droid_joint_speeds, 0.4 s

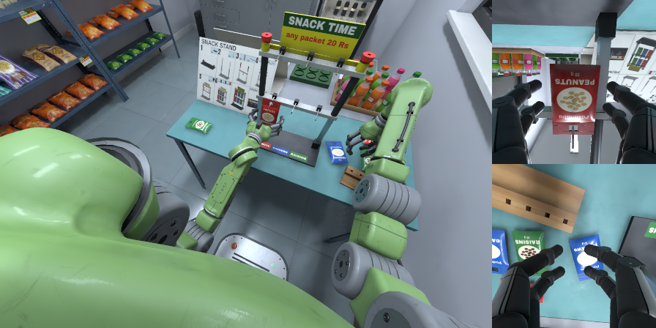R joints 3 30 56 26 59 -146 -45, 632 -229 101, 0 1 -100, -18 98 1, 30, tips 19 -23 147, 18 23 146, -18 23 146, -18 -22 147. L joints -9 -22 32 111 1 -50 -66, 604 150 152, 98 -1 -21, 1 100 0, 94, tips 18 55 147, 18 -55 147, -18 -54 147, -18 55 147. Torso joints 561. Base. Camera 95 27 642, 47 21 -86, 40 -92 0

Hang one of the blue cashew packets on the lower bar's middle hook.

[-0.01, 0.02, -0.04, 0.01, -0.01, 0.02, -0.04, 0.60, 0.000, -0.030, 0.000, 0.000, 0.030, 0.000, 0.000, 0.030, 0.000, 0.000, -0.033, 0.000, -0.02, -0.24, 0.04, 0.23, -0.03, -0.10, 0.09, 0.25, 0.000, 0.000, 0.000, 0.000, 0.000, 0.000, 0.000, 0.000, 0.000, 0.000, 0.000, 0.000, 0.000, 0.000, 0.000, 0.000]
